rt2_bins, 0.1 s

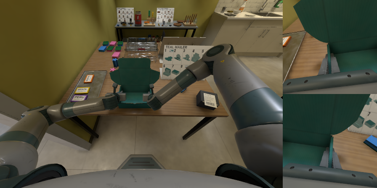R 632 -73 808, 79 0 -62, 0 -100 0, 9. L 628 167 822, 79 0 -61, 0 -100 0, 9. Base. Head 0 50. Camera 131 1 1400, 64 0 -77, 0 -100 0

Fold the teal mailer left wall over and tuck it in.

0 130 128 129 128 128 128 254 131 128 129 128 128 128 245 128 128 128 128 128
